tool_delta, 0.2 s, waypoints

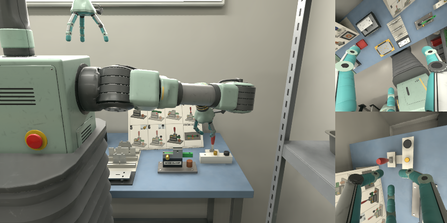R 195 402 1025, 24 90 36, -52 44 -74, 40, tips 0 -28 147, 25 14 146, -24 14 146. L -334 -29 966, 0 100 0, 100 0 0, 142, tips 0 82 147, 71 -41 147, -71 -41 147. Base. Camera 554, 0 28 96, 100 0 0

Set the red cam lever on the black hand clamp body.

R501450531469502509500i500501500m500500500 L500500500500500500500 B500500499
